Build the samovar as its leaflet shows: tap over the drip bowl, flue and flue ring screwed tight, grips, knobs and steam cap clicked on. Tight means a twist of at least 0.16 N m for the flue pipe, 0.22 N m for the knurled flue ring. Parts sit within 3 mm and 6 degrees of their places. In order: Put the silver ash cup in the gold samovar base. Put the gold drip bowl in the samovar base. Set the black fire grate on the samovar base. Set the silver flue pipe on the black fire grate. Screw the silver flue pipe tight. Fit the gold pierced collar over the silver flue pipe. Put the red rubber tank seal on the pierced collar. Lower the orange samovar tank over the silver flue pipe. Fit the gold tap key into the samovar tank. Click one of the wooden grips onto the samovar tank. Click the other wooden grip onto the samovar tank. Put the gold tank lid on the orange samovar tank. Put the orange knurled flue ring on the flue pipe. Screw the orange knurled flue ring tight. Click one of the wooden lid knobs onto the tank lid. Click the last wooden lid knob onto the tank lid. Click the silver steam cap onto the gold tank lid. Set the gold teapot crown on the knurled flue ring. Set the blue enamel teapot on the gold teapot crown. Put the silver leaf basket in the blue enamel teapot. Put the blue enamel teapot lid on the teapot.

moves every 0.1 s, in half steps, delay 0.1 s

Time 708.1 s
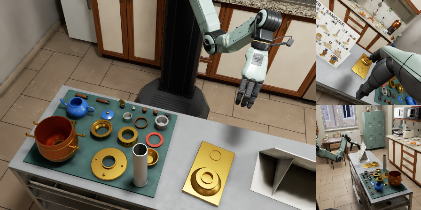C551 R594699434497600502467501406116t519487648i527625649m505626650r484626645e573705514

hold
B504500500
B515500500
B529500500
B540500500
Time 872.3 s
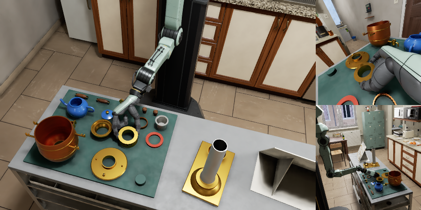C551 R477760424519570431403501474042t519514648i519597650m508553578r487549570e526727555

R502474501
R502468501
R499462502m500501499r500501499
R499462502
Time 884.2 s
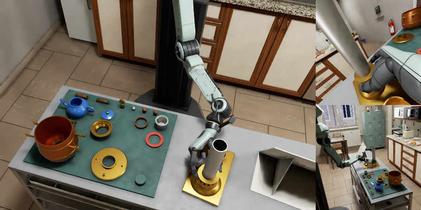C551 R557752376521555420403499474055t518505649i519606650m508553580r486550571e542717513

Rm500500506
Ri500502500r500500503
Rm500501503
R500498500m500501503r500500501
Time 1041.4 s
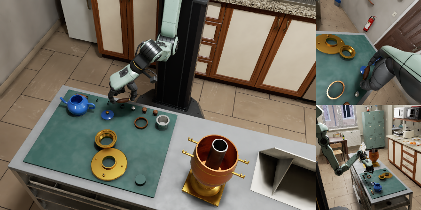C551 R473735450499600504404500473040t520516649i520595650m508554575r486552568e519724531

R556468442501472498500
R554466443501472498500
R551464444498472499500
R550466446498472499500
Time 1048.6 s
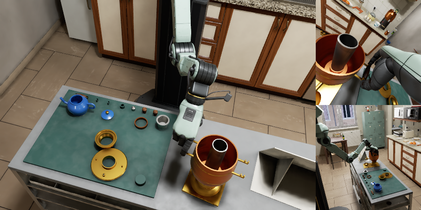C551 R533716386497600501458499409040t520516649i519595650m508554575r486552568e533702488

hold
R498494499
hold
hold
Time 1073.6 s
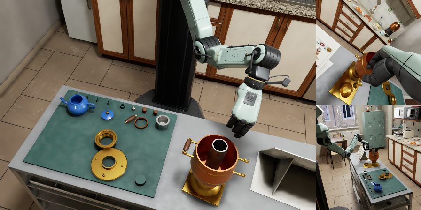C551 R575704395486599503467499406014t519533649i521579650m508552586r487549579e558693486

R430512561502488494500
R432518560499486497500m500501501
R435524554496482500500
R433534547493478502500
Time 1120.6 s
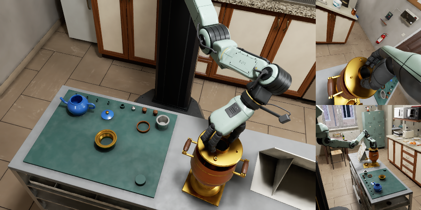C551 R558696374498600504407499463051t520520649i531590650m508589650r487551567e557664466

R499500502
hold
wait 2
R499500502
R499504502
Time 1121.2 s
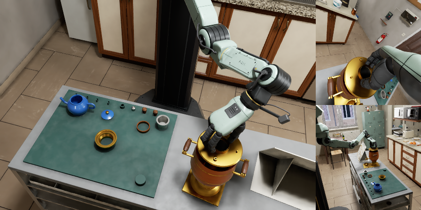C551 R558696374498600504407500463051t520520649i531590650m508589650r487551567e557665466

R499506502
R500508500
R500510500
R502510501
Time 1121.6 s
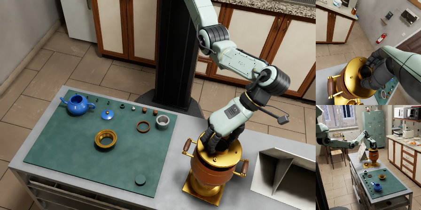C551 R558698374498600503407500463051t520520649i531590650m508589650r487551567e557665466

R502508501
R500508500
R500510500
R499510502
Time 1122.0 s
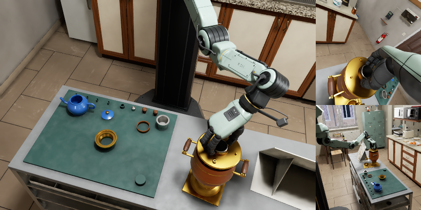C551 R558701374498600504407500463051t520520649i531590650m508589650r487551567e557666467

R499510502
R500510500
R498508499
R499506502
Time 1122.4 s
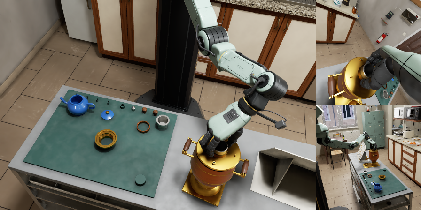C551 R558703374498600504407500463051t520520649i531590650m508589650r487551567e557668467

R499502502
hold
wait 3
R500500500
R498502499
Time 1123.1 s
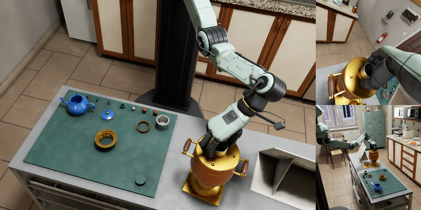C551 R558704374498600504407500463051t520520649i531590650m508589650r487551567e556668467

R498504499
R500504500
R500504500
R500506500
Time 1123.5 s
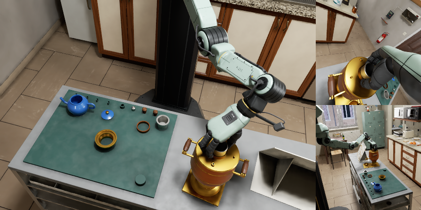C551 R558705374498600503407499463051t520520649i531590650m508589650r487551567e556668467

R500508500
R500512500500500500500
R500514500
R500516500
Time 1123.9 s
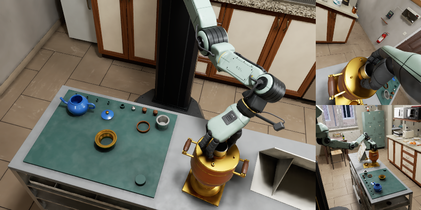C551 R558705374498600503407499463051t519520649i531590650m508589650r487551567e556668467

R500518500
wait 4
R500516500
R500514500
R500512500
R500508500
R500506500
R500504500
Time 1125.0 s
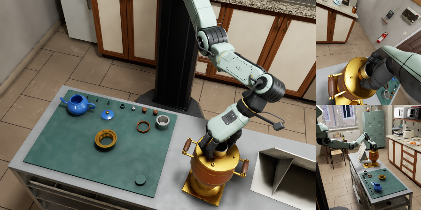C551 R558705374498600503407500463051t520520649i531590650m508589650r487551567e556668467

R499502502
hold
hold
Rt500520497i498490499m500490498
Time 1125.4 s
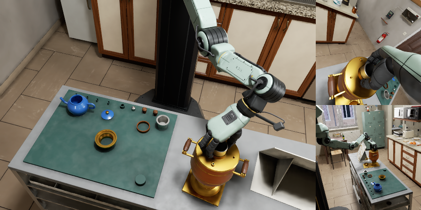C551 R558705374498600503407499463051t520520649i531590650m508589650r487551567e556669467

R500504500t500507499i499496499m500497499
Rt500499500i500501500m500501500
hold
Rt500499500i500501500
Rm500501500
Rt500497500i500503500m500503500
Rt500494500i500507500m500509500r500499503
Rt500489500i500510500m500511500r500497507
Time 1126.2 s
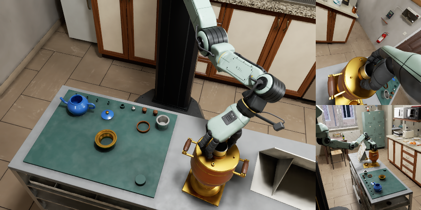C551 R558705374498600503407500463058t520517649i531594650m508593650r487551567e556668467

Rt500488500m500509500r500497508
Rt500489500r500498507
Rr500500505
Rr500500504
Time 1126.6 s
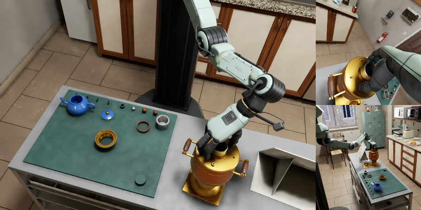C551 R558705374498600503407500463078t520506649i531602650m508602650r487548576e556668467

Rt499500500
Rt500503500i500499500m500499500
Rt500511500i499496500m500496499r500501498
Rt500519500i499492500m500492499r500500496
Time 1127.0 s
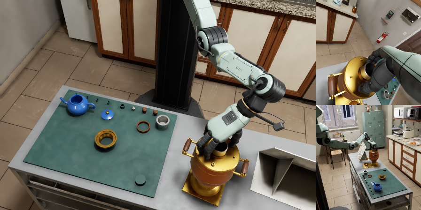C551 R558705374498600503407500463078t520505649i531601650m508602650r487548579e556668467

R500500500t501521500i499492500m500492499
R498496499t500499500i500505500m500505501r500500502
R499490497t500490500
R498474499t499487500
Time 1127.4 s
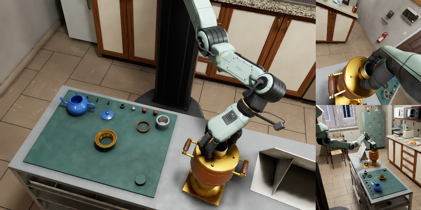C551 R558705374498600503407500463064t520516649i530599650m508599650r487548578e556668467

R497458503t500495500
R493452508t500499500
R485456511500496500500t500501500
R471474521500488500500t500501500
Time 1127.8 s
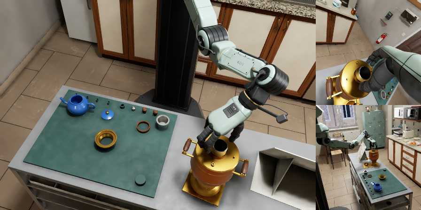C551 R556695375498600503407499462077t519508649i530603650m508603650r487549579e556667467

R458490531500482500500t500501500
R452500542503480499500
R450504547503478499500
R447508550502478501500
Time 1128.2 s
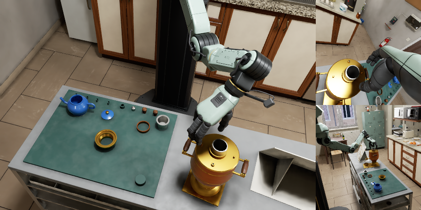C551 R546694384499600503414500448076t519509649i530603650m508603650r487549579e549682473

R446508552502478501500
R446510552502476501500
R446514552502476501500
R450524552503476499500
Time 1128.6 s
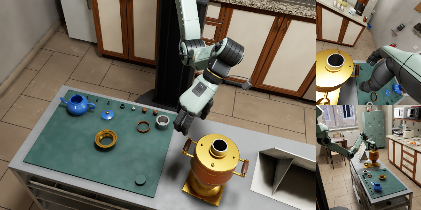C551 R535695395498600502424500435076t519509649i530603650m508603650r487549579e542692480

R454538547501476498500
R458546544500476500500
R460546543502476501500
R461546541502476501500
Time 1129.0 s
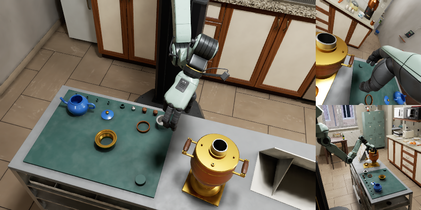C551 R524705406497600502440500420076t519509649i530603650m508603650r487549579e532707494

R461550541500476500500
R461552541500476500500
R460552543500476500500
R460550543500476500500
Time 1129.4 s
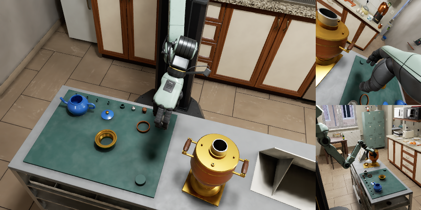C551 R516715414497600502454500411076t519509649i530603650m508603650r487549579e526714504

R459552540501476498500
R462552539501476498500
R463550542500476500500
R463550542500474500500
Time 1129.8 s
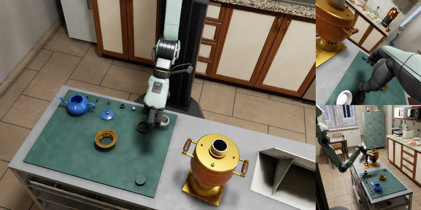C551 R506728425497600501474500403076t519509649i530603650m508603650r487549579e520722522

R462552539500474500500
R461558536500478500500
R464564533500482500500
R470566529500486500500
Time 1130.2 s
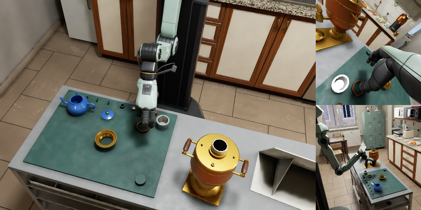C551 R497741433497600500492500400076t519509649i530603650m508603650r487549579e519725534

R476564523497488501500
R480562518497490501500
R484562515499492502500
R490556509500494500500
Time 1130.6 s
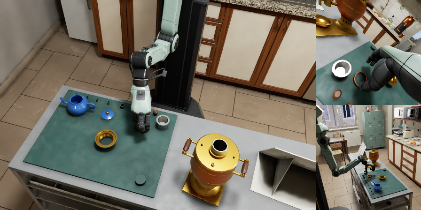C551 R493753437496600499499499400076t519509649i530603650m508603650r487549579e520726540

R494546504
R497534503
R500524504
R501514503
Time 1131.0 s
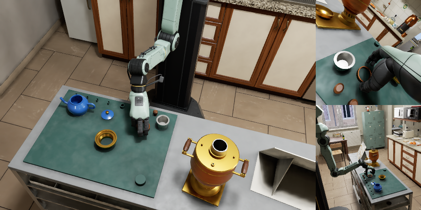C551 R492762438497600499501499400076t519509649i530603650m508603650r487549579e520726543

R502508501
hold
hold
hold
Rt500503500i500497500m500496500
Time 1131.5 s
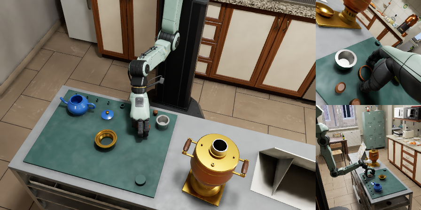C551 R492764438497600499501499400076t519509649i530603650m508603650r487549579e521727544

R499502502i500499500m500498500
R499504502t500511500i500495500m500495499r500500498
R501504503t500501500i500498500m500499500r500500501
R501504503t500506500i500496500m500496500r500499500
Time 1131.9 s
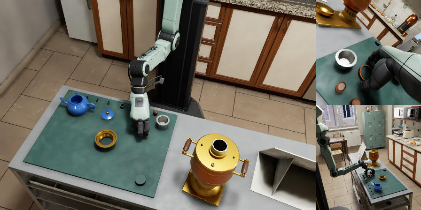C551 R492764438497600499501499400066t519515649i530600650m508599650r487549578e521727545

Rt500497500i501500500m500501500r500500501
hold
Ri500501500
hold
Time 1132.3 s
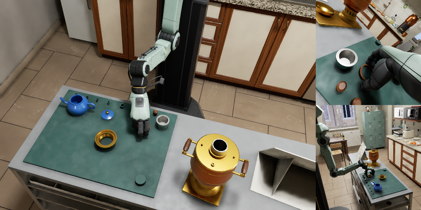C551 R492765439497600499501499400067t519513649i531599650m508600650r487549580e521727545

hold
R498502499
Rt500502500i500498500m500499500
R498502499t500505500i500495500m500495500
hold
Ri500495500m500495500
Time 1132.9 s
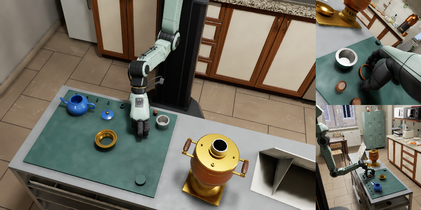C551 R492765439497600499501499400065t520514649i531597650m508599650r487549580e521727545

Rt500504500i500495500m500495500
Rt500504500i500495500m500495500
Rt500504500i500499500m500495500
Rt500501500i500499500m501500500
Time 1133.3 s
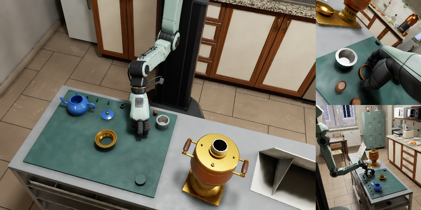C551 R492765439497600499501499400057t519517649i531592650m508592650r487549580e521727545

Rt500506499i500497499m500499499r500500499
Rt501511499i499495499m500497499r500500496
Rt501514498i499494499m500494499
Rr500500496
